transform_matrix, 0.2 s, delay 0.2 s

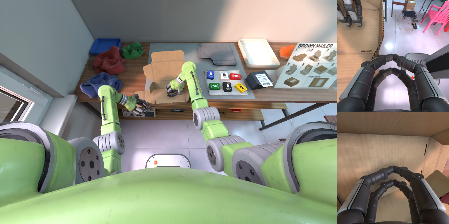R 585 -12 16, -3 43 -90, -9 90 43, 0, tips 19 -4 144, 18 5 146, -18 5 147, -18 -3 146. L 444 144 35, -5 -73 -68, -100 -1 8, 0, tips 18 4 145, 18 -4 146, -18 -5 146, -18 4 146. Base. Head 0 64. Camera 90 0 725, 44 0 -90, 0 -100 0
right matrix: -0.995 -0.095 -0.033 0.585 -0.100 0.900 0.425 -0.012 -0.011 0.426 -0.904 0.016; gripper: 0.000; thumb: 0.019 -0.004 0.144; index: 0.018 0.005 0.146; middle: -0.018 0.005 0.147; ring: -0.018 -0.003 0.146
left matrix: 0.065 -0.996 -0.053 0.444 -0.680 -0.005 -0.733 0.144 0.731 0.084 -0.678 0.035; gripper: 0.000; thumb: 0.018 0.004 0.145; index: 0.018 -0.004 0.146; middle: -0.018 -0.005 0.146; ring: -0.018 0.004 0.146
base: 0.000 0.000 0.000
head: 0.001 1.116

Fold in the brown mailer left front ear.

right matrix: -0.995 -0.091 -0.041 0.583 -0.100 0.900 0.424 -0.011 -0.002 0.426 -0.905 0.006; thumb: 0.019 0.026 0.123; index: 0.018 -0.041 0.107; middle: -0.018 -0.041 0.107; ring: -0.018 0.041 0.107
left matrix: 0.067 -0.996 -0.052 0.474 -0.681 -0.008 -0.732 0.137 0.729 0.085 -0.679 0.037; thumb: 0.018 -0.027 0.122; index: 0.018 0.040 0.108; middle: -0.018 0.039 0.107; ring: -0.018 -0.041 0.107
